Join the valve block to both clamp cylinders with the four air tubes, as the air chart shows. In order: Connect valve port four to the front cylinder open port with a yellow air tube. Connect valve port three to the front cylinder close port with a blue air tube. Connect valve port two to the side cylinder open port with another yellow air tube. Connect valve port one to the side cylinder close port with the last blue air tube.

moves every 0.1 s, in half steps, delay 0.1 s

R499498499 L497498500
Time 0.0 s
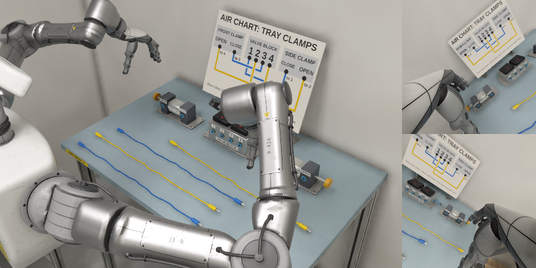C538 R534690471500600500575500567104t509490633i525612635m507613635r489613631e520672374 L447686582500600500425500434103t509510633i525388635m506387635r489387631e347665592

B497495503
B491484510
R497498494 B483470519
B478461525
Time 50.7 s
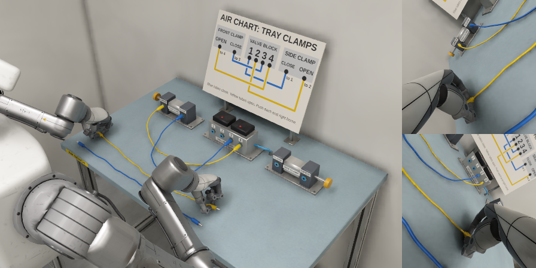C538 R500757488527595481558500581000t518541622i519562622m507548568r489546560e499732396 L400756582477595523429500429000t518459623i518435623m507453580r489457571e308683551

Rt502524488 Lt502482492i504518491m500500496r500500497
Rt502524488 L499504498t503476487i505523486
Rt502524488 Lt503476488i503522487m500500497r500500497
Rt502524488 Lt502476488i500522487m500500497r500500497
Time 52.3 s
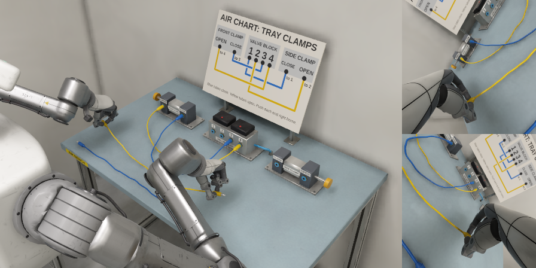C538 R506742488527594480545507589000t518541622i520562623m507549567r489547560e508724397 L411742578475594524418493443000t518458622i519437623m507452567r489453560e315676556

R546494499488468507500t501517492i503484492 L578496469490536510500t502487494i502511494e572504524
R544496500488468507500t501520490i503482490 L577496468492536512500t502485493i502513493e574498524
R544496500489466509500t501521490i501480488 L577496468493536511500t502482491i502516491
R547498497492466509500t502523489i497480487 L579496466492534509500t503480490i503518490m500500501
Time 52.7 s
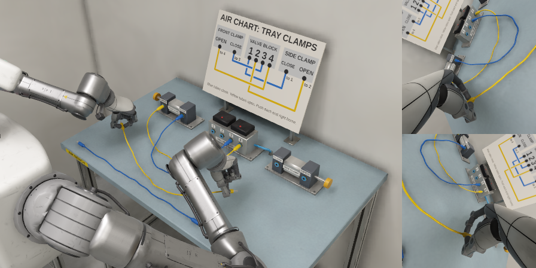C538 R516741488527593477521518596000t518542622i523562623m507548568r489547560e515715393 L427742571473593525407483466000t518458622i519437623m507452567r489453560e330677560

R547496497494466508500t502523488i500478486 L580496468491536508500t503478488i504520488
R547496497495466507500t503524488 L579496466491536505500t504475487i505522487
R547498497496466508500t503525487 L579496466491536502500t503476487i504522486
R547498497499466508500t503524487 L579496466493536501500t504475487i504523486
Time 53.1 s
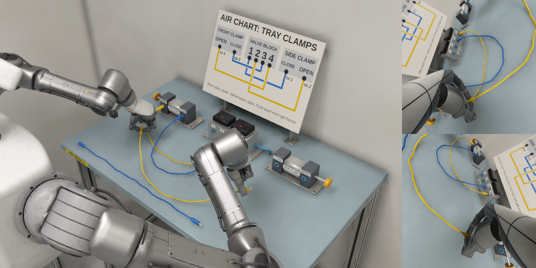C538 R526741488527594479495523597000t518541622i520562623m507548568r489547560e521707390 L445741565475593526403476493000t518458622i519437623m507452568r489453560e346677563

R547496497502466509500t503524487 L580496468493536498500t504475486
R547496497504466507500t503524487 L577496468492536494500t504475486
R547496497505466509500t503524487 L575496469492536491500t504475486
R547496497508466509500t503524487 L574496470491536489500t504475487
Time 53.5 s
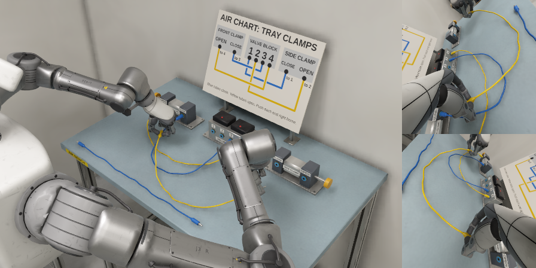C538 R536741489526596488469520593000t518541622i520562623m507548568r489547560e524700387 L462741558485595526404479520000t518458622i519437623m507452568r489453560e359678563

R546496499510468510500t503524487 L574496470491536489500t504475487e559498493
R546496496510468510500t503524487 L572496471491536486500t504475486e558498491
R544496497510468510500t503524488 L572496471491534486500t504475486
R547498500510468510500t503524488 L572496471491534486500t504475486
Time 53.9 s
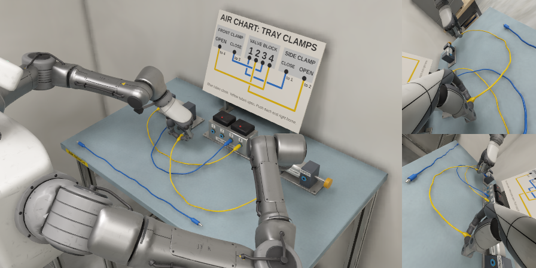C538 R546741489520598500446511584000t518541622i520562623m507548568r489547560e526696386 L479741552499598522412488546000t518457622i519437623m507452568r489453560e371677561

R551500505510468510500t503524488 L572496474491534486500t504475486
R552502509509470508500t503524487 L570502484493530488500t504475486
R549506519508476506500t503524487 L566508498494524489500t504475486
R543510524505484503500t503524487 L556512511496518493500t504475486
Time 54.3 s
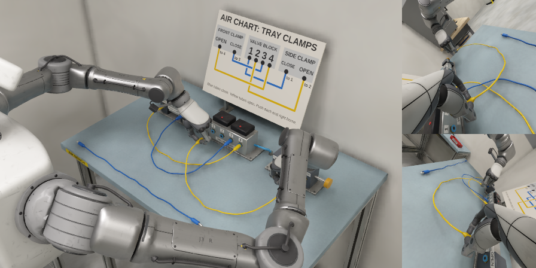C538 R557742492513599511429501571000t518541622i520562623m507548568r489547560e527693395 L495742549511598516424498565000t518457622i519437623m507452568r489453560e385679556

R533512527503492500500t503524488 L542514522t504475486
R526510525t503524488 L532512526500502497500t504475486
R519510523t503524488 L523510525t504475486
R513506515499500498500t503524487 L514508517t504475486
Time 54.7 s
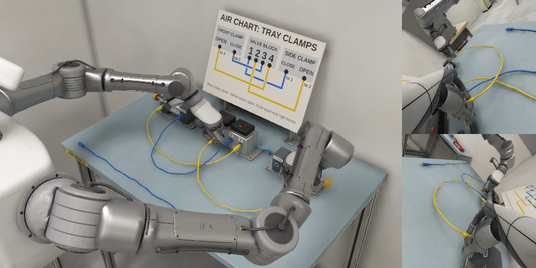C538 R564745497511599513427499568000t518541622i520562623m507548568r489547560e526691407 L504745554513598514427500568000t518457622i519437623m507452568r489453560e395681552

R504502507t503522489i503481488 L505504509500500500500t503477488i504521488m500500499
R498498501t503521490i503482489 Lt502482492i503516492r500500499
Rt502516493i502486492m500501499r500500499 L496496498502500499500t502488495i502511495m500499498
Rt501511496i501491496 Lt502488495m500499500
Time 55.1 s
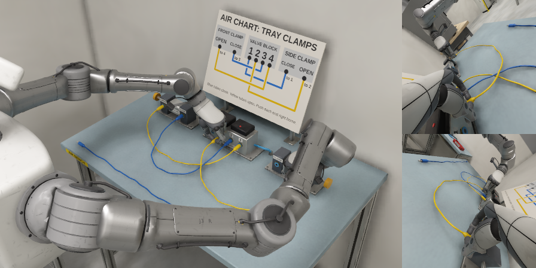C538 R565746498511599512427500568000t518541622i519562623m507549568r489547560e526691409 L505746555513598514427500568000t518457622i520437623m507451567r489453559e396681551

Lt502488495
Rt502511495 Lt502488495m500500501r500500501
hold
R494496502 L496498501
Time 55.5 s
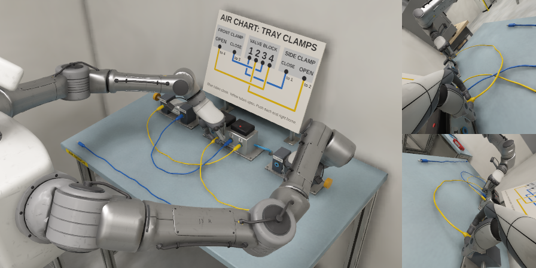C538 R565746499512599512427500568000t518541622i519562623m507549567r489547559e526691409 L505746555513598514427500568000t518457623i519436623m507451567r489453560e396681551

hold
hold
hold
hold
hold
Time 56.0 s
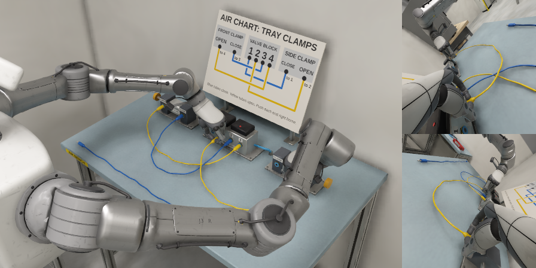C538 R565746499512599512427500568000t518541622i519562623m507549567r489547559e526691409 L504746555513598514427500568000t518457623i519436623m507451567r489453560e396681551

R497498500498506501500 L498498501500492500500
R498500501500512503500 L500500503497486500500
R501502502 L500502503
R503502500 L501504504
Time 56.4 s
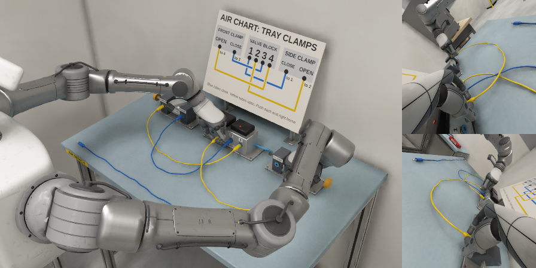C538 R565746499511599512430499572000t518541622i519562623m507549567r489547559e526691409 L505746556512598514423501563000t518457623i519436623m507451567r489453560e396682551

R504502502 L501504504
R504502502 L501504504
R503500503 L501502504
R501498504 L502500506503498497500t503485493i502513494
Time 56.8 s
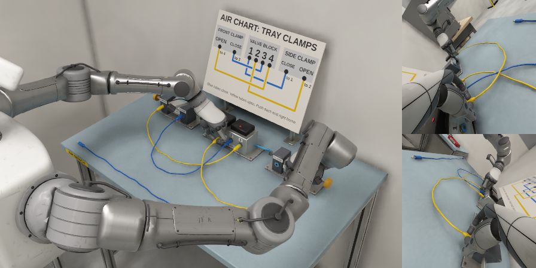C538 R567747500511599512430499572000t518541622i519562623m507549567r489547559e525691412 L506747557513598514423501563000t518457623i519436623m507451567r489453560e397682550

R502496506502500496500 L504498507509498492500t502483491i502516492e498498501
R502494506505500493500t501512495i502489494m500499501r500499501 L502496506515500487500t503480490i503518490e486498509
Rt502515494i503487493 L501494504512500490500t503478489i504520489
R500496503503502497500t502517492i503485491 Lt504476487i505522487
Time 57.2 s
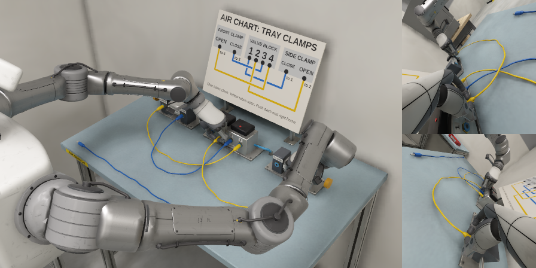C538 R567747500513598514430499572000t518541622i519562623m507549568r489546560e525691411 L507747558519596522423501563000t518457623i519436623m507451567r489453560e394682552

Rt502520491i503482490 Lt504475486i505523486
Rt503522489i504480488 Lt504475486
Rt503525487i504478486 Lt504475486
Rt503525487 Lt504475486
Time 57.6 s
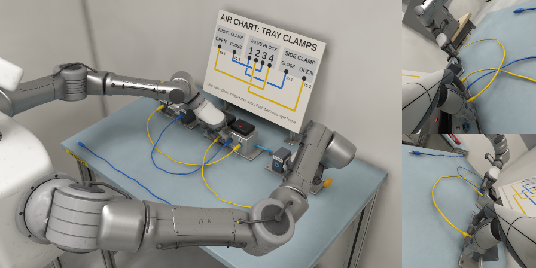C538 R568747501514598514431499572000t518541622i519562623m507548568r489546560e525692410 L507747558519596522422501563000t518457623i519436623m507451567r489453560e394682552

Rt503525487 Lt504475486
Rt503524488 Lt504475486
Rt503524488 L498494501503500497500t504474486
R498494504503502497500t503524488 L499494506506502495500t504474486
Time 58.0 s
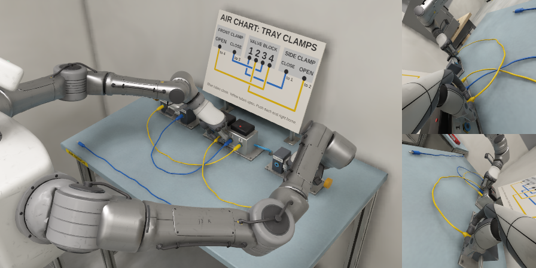C538 R568747501514598514431499572000t518541622i520561623m507548568r489546560e525692410 L507747558519596522422501563000t518457623i519436623m507451567r489453560e393682552

R499494508505506496500t503524487 L501494507508504494500t504475486
R503494510502506496500t503524487i503479486 L505492509506502495500t504475486
R505496512t503525487 L506494511t504475486
R506496513502500499500t503524488 L507494512t504475486
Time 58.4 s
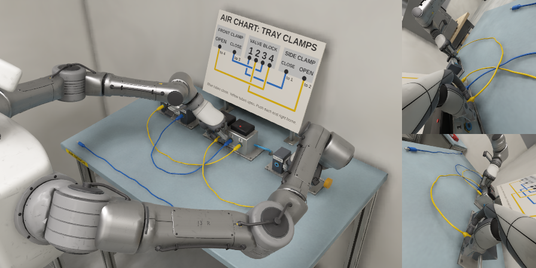C538 R568747501516598515433500575000t518541622i520561623m507548568r489546560e525692410 L507747558522594525423500564000t518457623i519436623m507451567r489453560e393683552

R509496514t504524488 L509494514t504475486
R510494515t504524487 L511494517t504474486
R509494514t504524487 L511494514t504475486
Rt503524488 L507494512t503475486i505524485
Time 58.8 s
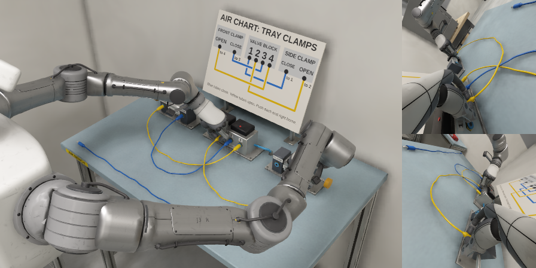C538 R569747502516598515433499574000t518541622i520561623m507548568r489546560e525692413 L508747559522594525424500564000t518458623i519436623m507451567r489453560e395683551

Rt503524488 Lt503475486
Rt503524488 Lt503475486
Rt503524488 Lt503475486
Rt503525488 Lt503475487
R502496506t503525488 L502494506t503475487
R497496503t503525488 L498494501t503475487
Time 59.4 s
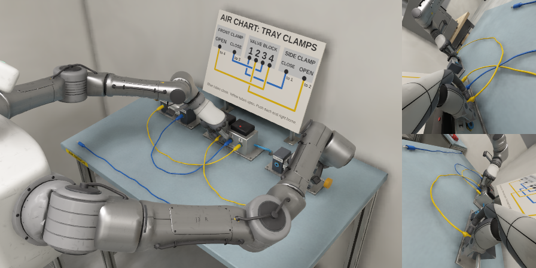C538 R569747502516598515433499574000t518541622i520561623m507548568r489546560e525692413 L508747559522594525423501564000t518458623i519436623m507451567r489453560e395683551

R494496499t503524488 L496494498t503475486
R493496498t503525488 L493494498t503475486
Rt503525488 Lt503474486
Rt503525488 Lt503475486
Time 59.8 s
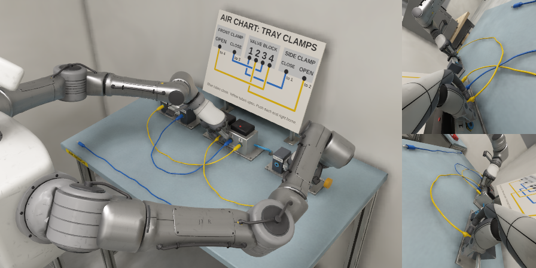C538 R569747502516598515433499574000t518540622i520561623m507548568r489546560e525692410 L508747559522594526423500564000t518458623i519436623m507451567r489453560e393683552

Rt503525488 Lt503475486
Rt502523489i503480488 Lt503475486
Rt501515494i502487493 Lt502480491i504519490
Rt500505498i500495498 Lt500493497i501507497
Rt500499500i499500500 Lt500501500i501500500
R496496498i500501500 Li500499500
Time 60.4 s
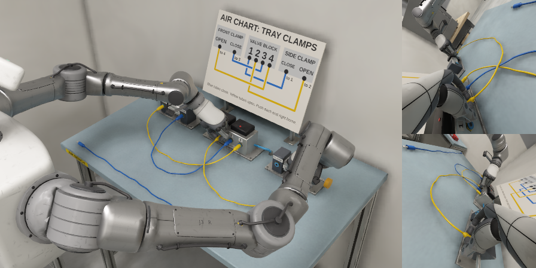C538 R569747502516597515433499574000t518539622i519561623m507548568r489546560e525692410 L508746559522594526423501564000t518458623i519436624m507451567r489453560e393683552

Lt500502500
Rt500500499i500501500 Li500500499
Rt500497500i500503500 Lt500503500i500498499
Rt499493500i499507500m500499504r500499503 Lt499508500i499494499m500501504r500501503
Ri499507500m500499506r500498506 Lt499508500i499493500m500501506r500503506
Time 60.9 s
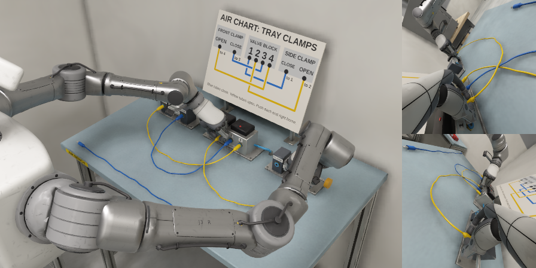C538 R569747502516597515433499574003t517537622i520565623m507548568r489546560e525692410 L508746559522594526423501564002t518461623i519433623m507451568r489453560e393683552

Ri499503500m500500506r500497507 Li499497500m500500506r500503507
R496494498t500499500m500500507r500499506 L497496497i500501501m500500506r500502507
R493482495m499500506r500500505 L493482495i500503500m500501506
R488466492500502500500r500500503 L488466492m500501505r500500503
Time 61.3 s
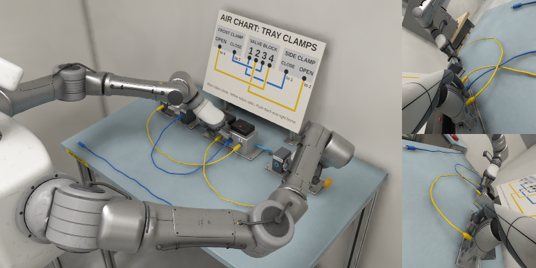C538 R568745502516597515433499574010t517532622i518569623m507547578r489544569e526692409 L507745559522594526423501564011t517468623i518429624m507452577r489457570e392682553

R476454486500508500500m500500502 L472452492500494500500m500501503
R462452482499514498500r500500501e509498448 L452450493500486500500i500501500
R448466481500522497500e505508437 L428466500500476500500m500500501
R436486483500530497500e498518434 L411488509500468500500
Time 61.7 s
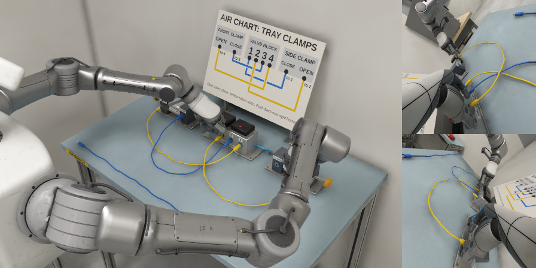C538 R562737498519597513441501581010t517532622i518569623m507547580r489544571e528692397 L498736558519594528417500556010t517468623i518430624m507453580r489457571e381678558

R432498484502534499500e490528441 L402502513499464498500
R432502484502536499500 L401506515497464500500
R432502484500536497500 L401504515498462501500
R432502484500536497500 L402504513498462501500
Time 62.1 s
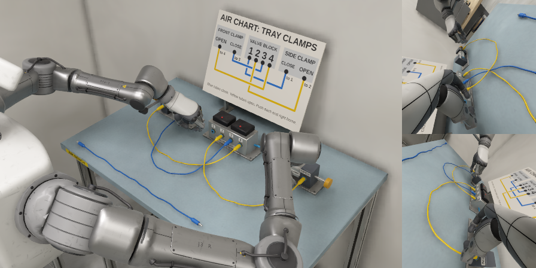C538 R550737495523597509461501592010t517532622i518569623m507547580r489544571e525698384 L480737561513594531407501536010t517468623i518430624m507453580r489457571e361683561

R433502482500534497500 L402504513500462500500
R433502482500534497500 L402504513500462500500
R433502485499536498500 L403504515500462503500
R435504484499536498500 L402504516500462503500
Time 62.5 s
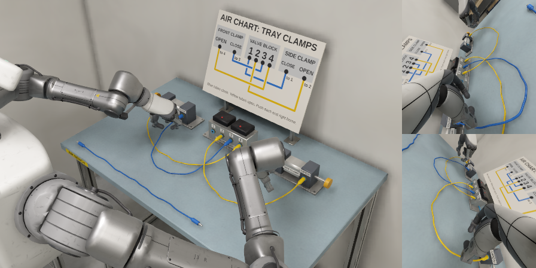C538 R534738491527596501490502599010t517532622i518569623m507547580r489544571e520706380 L457737564503594533400502505010t517468623i518430624m507453580r489457571e343687560

R435502484500536497500 L402506516500462503500
R435502484500536497500 L402506513500462503500
R435502484500536497500 L402504513500462503500
R436502483497536497500 L402504513500462500500
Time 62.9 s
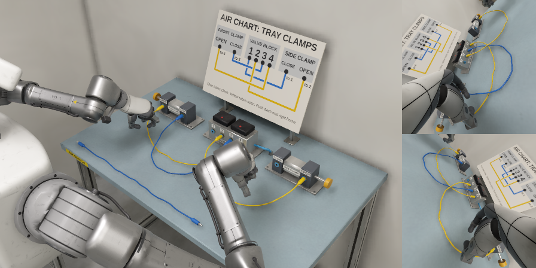C538 R522738488528596496513501599010t517532622i518569623m507547580r489544571e514716382 L439738567495594533402501481010t517468623i518430624m507453580r489457571e327688556

R438502484497536497500 L402504516500462500500e435486484
R437504487497536497500 L402504516500462503500e440482484
R437504487497536497500 L405502517500462503500e442480483
R439504486497536497500 L405502517500462503500e444484479
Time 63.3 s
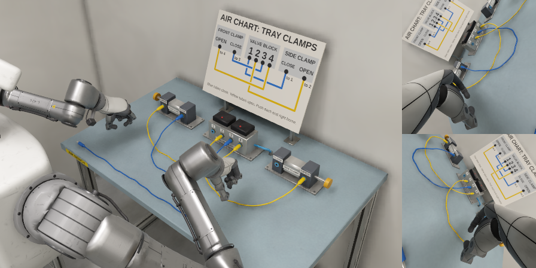C538 R508739484527596488542500591010t517532622i518569623m507547580r489544571e506725390 L416739570486595529412501452010t517468623i518430624m507453580r489457571e312685552

R439504486497534497500 L406504518500462503500e447480479
R440506484495534497500 L410504517500464503500
R450510484496526498500e479514538 L428510507500472503500
R454512494499512498500e568432529 L449516498500482503500
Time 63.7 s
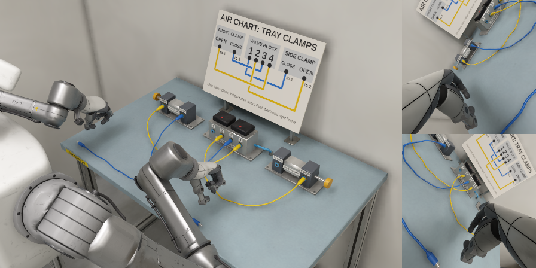C538 R496740481525595482560499580010t517532622i518569623m507547580r489544571e499731398 L399739573479595524425501434010t517468623i518430624m507453580r489457571e301680548

R467518486497510500500e629356528 L459518495501488502500
R483524473494514499500e600374527 L465518492501490502500
R484526472496510501500e544436516 L470524489500492500500
R482526478497504503500e511484504 L476526484
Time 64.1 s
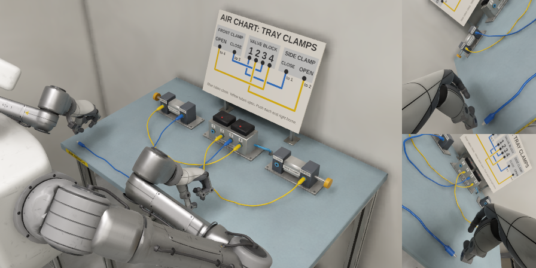C538 R490744478525594479567498574010t517532622i518569623m507547580r489544571e517710403 L390744573477595523431500427010t517468623i518430624m507453580r489457571e296680544

R490516488 L485518489
hold
hold
hold
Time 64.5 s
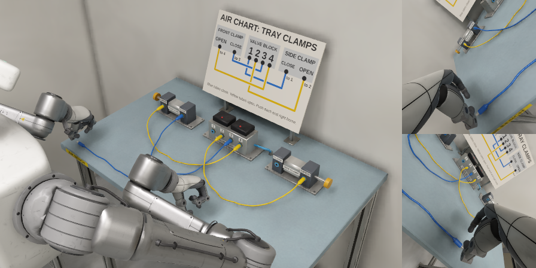C538 R488747476524594478568500574010t517532622i518569623m507547580r489544571e517710403 L388747571477595522432501427010t517468623i518430624m507453580r489457571e295681543

hold
hold
R499498496 L501496494
R501500494
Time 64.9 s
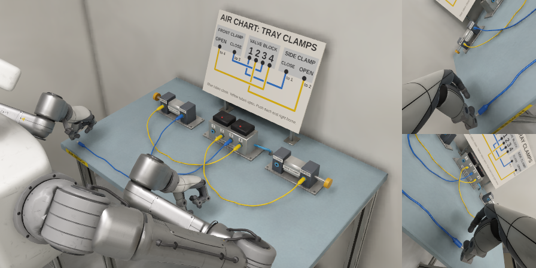C538 R488747476524594478568500574010t517532622i518569623m507547580r489544571e517710403 L388747571477595522432500427010t517468623i518430624m507453580r489457571e295681543

hold
hold
L500498497
R500498497
R499506496 L498504491501500502500
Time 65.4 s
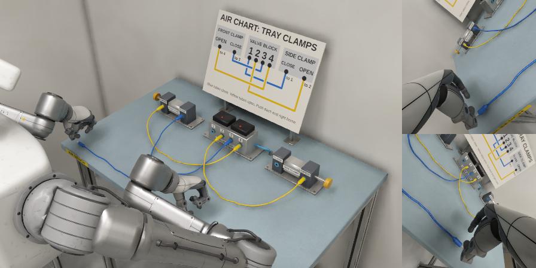C538 R488747475524594478568500574010t517532622i518569623m507547580r489544571e517710402 L388747571477595522432500427010t517468623i518430624m507453580r489457571e295681543

R498520491 L492516484
R497532490 L490528482
R497536490503502500500 L494536487
R498532494 L496536493498500501500
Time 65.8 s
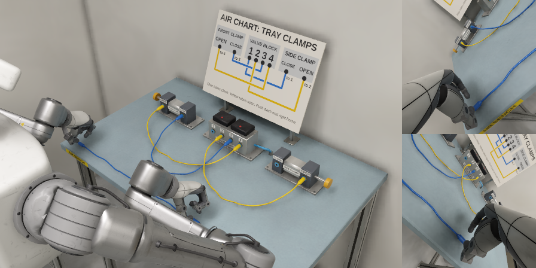C538 R488753474524595478568500573010t517532622i518569623m507547580r489544571e516713400 L387753568476594522432500427010t517468623i518430624m507453580r489457571e295685542

R499528496500500500500 L499530496
R500518497 L500518497
L500508497
hold
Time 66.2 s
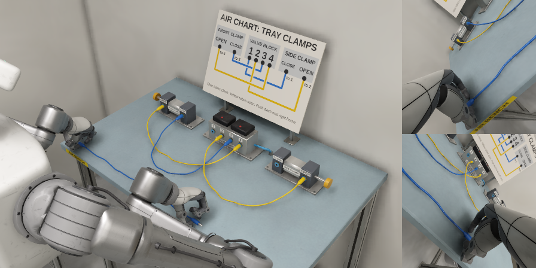C538 R488757474524595478568499573010t517532622i518569623m507547580r489544571e515714399 L387757568476594522432500427009t517468622i518431623m507453580r489457571e295688541

R500504497i499500501
hold
Rt501503500i500498501 Lt500496500i500502501
Rt501505500i501496501 Lt501495500i500504501
Lt501495500
Rt501505500i501496500 Lt501495500i501505500
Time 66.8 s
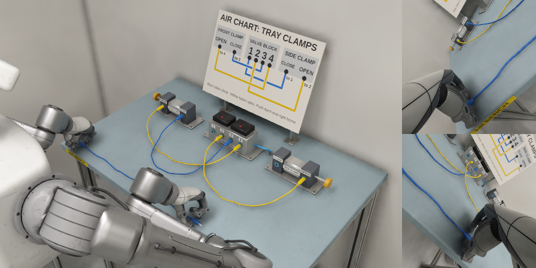C538 R488757474524595479568499573006t517535622i518568623m507547580r489544571e515714399 L387756568476594522432500427005t517464622i518432623m507453580r489457571e295688541

Rt501504500i500496500 Lt501495500i501505500
Rt501505500 Lt501495500
Rt501504500i500496501 Lt500498500i500501501
Rt500503499i500497499 Lt501492497i501508497m500500499r500500499
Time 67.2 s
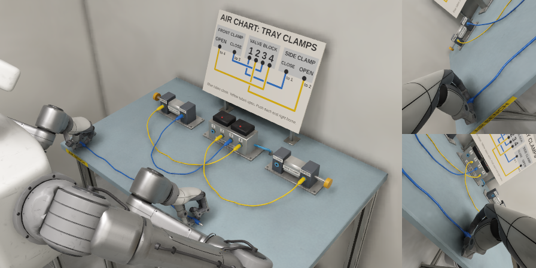C538 R488757474524595479568499573000t518540622i519565623m507547580r489544571e515714399 L387756568476594522432500427000t518460623i519435623m507453580r489457571e295688541

Rt501512495i502488494m500500498r500500497 Lt502483492i503517491m500500497r500500497
Rt502521490i504480488m500500496 Lt503476488i505523486m500500496
Rt502523488i504478487r500500497 Lt503476488m500500496r500500497
Rt502524489m500500497r500500497 Lt503476488m500500497r500500497
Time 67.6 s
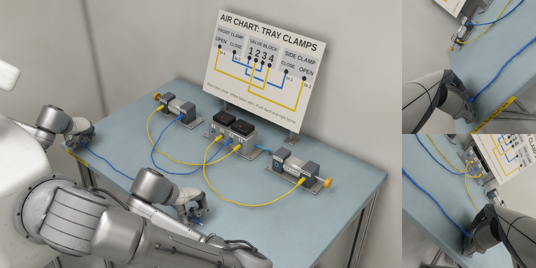C538 R488757474524595478568499573000t518541621i520563622m507547577r489544569e515714399 L387757568476594522432500427000t518459622i519437622m507453576r489457568e295688541

Rt502523489i503478488m500500497r500500497 Lt503476488m500500497r500500497
Rt503523489m500500497r500500497 Lt503476488m500500497r500499497
Rt503523489m500500497r500501497 Lt503476488m500500497r500499497
Rt502523489m500500497r500501497 Lt503476488m500500497r500499497
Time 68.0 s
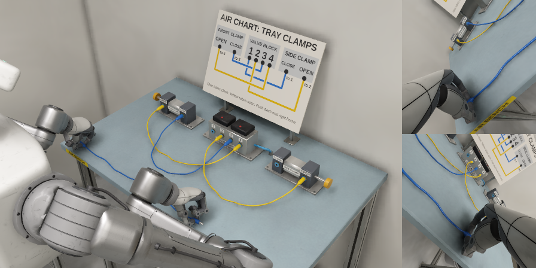C538 R488757474524595478568499573000t518541622i520562622m507547573r489544565e515714399 L387757568476595522432500427000t518459622i519437622m507453572r489456564e295688541

R500496497t503524488m500500497r500501497 L499496498t503476488m500500497r500499497
R500486497500500500500t503524488m500500497r500501497e507490505 L500486497t503476488m500499497
R505468503t502522490i503481489m500501497e512482511 L508466504t502478490i504520489r500499499
R513450510t502516493i502486492r500501498e514476517 L517448514t501483493i503515493m500499498r500499499
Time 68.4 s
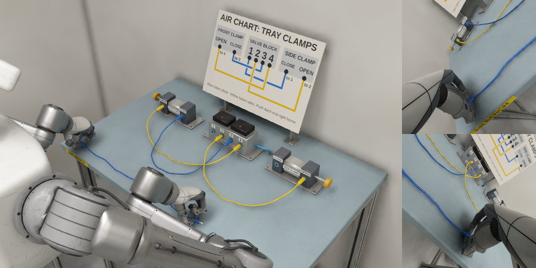C538 R488755474524595478568500573000t518541622i520562623m507547569r489545561e516712400 L387755568476595522432499427000t518458622i519437622m507452568r489455561e295686542

R522442518498494501500t501511496i501491496m500501498r500501498e521464516 L532440517500506503500t501489496i502510496m500499498r500499498
R533444524495484504500t501510496r500501499 L553440511497514505500t500490496m500499499r500499499
R540456527492474506500t501510496 L568452501494524508500t501490495
R540474524489468509500t502512495i502490495r500500501 L575474487492532509500t500490495m500500501
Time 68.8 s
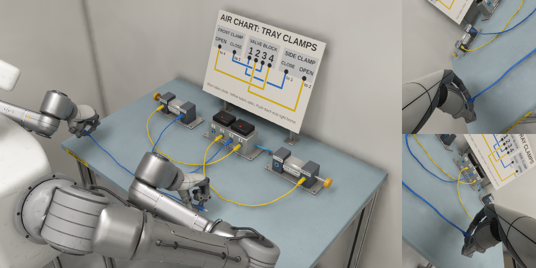C538 R493744479524594478562502578000t518541622i519563623m507549567r489547559e522703401 L395743571475594522427497432000t518458622i519437623m507451567r489453559e303682548

R539486522489466509500t502514493i502487493m500500501 L577490478490536510500t500490495e565506532
R538494521489464509500t502517492i503485492 L577494478490536510500t501487494i502512494e570508531
R537496519489464509500t502519491i503483490 L577496478490536510500t501484493i502514492r500500501e573510528
R537498519492464509500t503521489i504481488 L579498479490536510500t502482492i503517491e577506527
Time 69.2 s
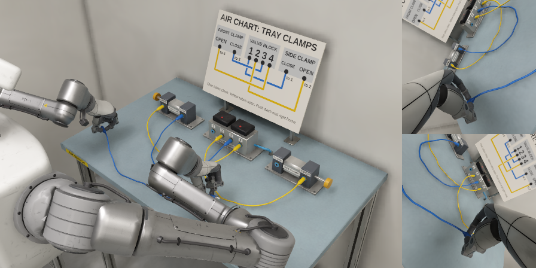C538 R502741484524594475540514591000t518542622i521562623m507549568r489547560e527693398 L412742568473593523413486453000t518459622i520437623m507451567r489453560e317684554

R537498519492464509500t503523488i501478486 L580496481492536509500t502479490i504519489
R537498519494462508500t503523488 L582496479491538508500t502477488i504521487
R538498521496462508500t503523488i505479487 L582496479491538505500t503476487i505522486
R539498519498464510500t503524488 L580496481491538502500t503475487i505523486
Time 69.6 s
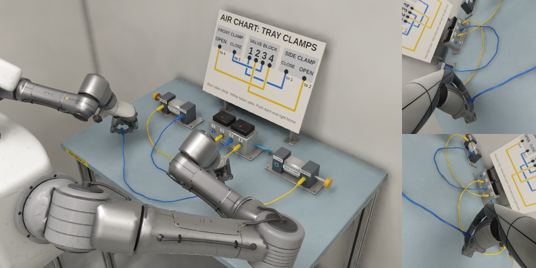C538 R510741489526593476514521597000t518542622i519562623m507549568r489547560e530685395 L429741564472593524405477480000t518458622i520437623m507451567r489453560e333684559

R539498519500464510500t503524488 L582494479492538499500t503475487
R541498521502462509500t503524488 L580494481490538498500t503475487
R541498521504462507500t503523488 L579496479491536495500t503475487
R539496519506464508500t503523488 L578496482492536491500t503475487
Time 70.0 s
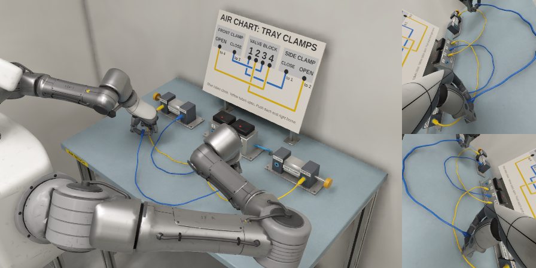C538 R518741494526595482485522596000t518542622i519562623m507549568r489547560e532679394 L447741560478594525403475508000t518459622i519438623m507451567r489453560e348684561

R538496518508464509500t503523488 L577496483491536489500t503475487
R538496518510464510500t503524488 L576496482491536486500t503475487
R539498519510464510500t503524488 L574496483491536486500t503475487
R541498518510464510500t503523488 L575496484491536486500t503475487
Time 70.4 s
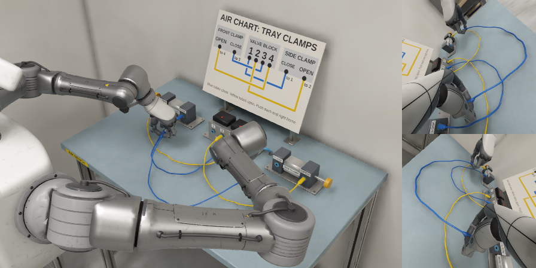C538 R528741499522597495456514589000t518542622i519562623m507549568r489547560e533675394 L466741556493597523409485538000t518458622i519438623m507451567r489453560e360685561

R541496521510464510500t503523488 L575498484491536486500t503475487
R542500522510466510500t503523488 L575498484490536485500t503475487
R544502528512468508500t503524488 L572500493491532486500t503475487
R545506533511472507500t503524488 L569506505494526489500t503475487
